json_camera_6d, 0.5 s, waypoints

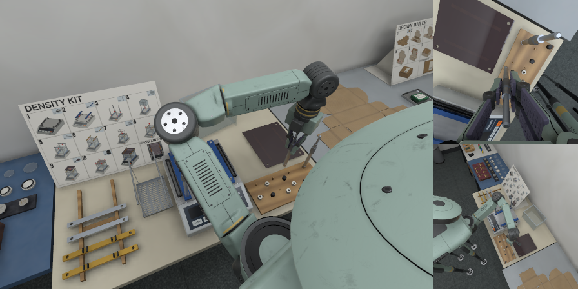R 248 2 738, -1 65 76, 74 52 -43, 14. Base. Camera 1542, 1 -65 -76
{"arm": {"position": [0.248, 0.002, 0.738], "rotation": [0.673, -0.555, 0.488, 0.739, 0.516, -0.432], "gripper": 0.014}, "base": [0.000, 0.000, 0.000]}

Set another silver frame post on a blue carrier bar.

{"arm": {"position": [0.159, -0.032, 0.741], "rotation": [-0.222, -0.740, 0.634, 0.975, -0.158, 0.157], "gripper": 0.000}, "base": [0.000, 0.000, 0.000]}
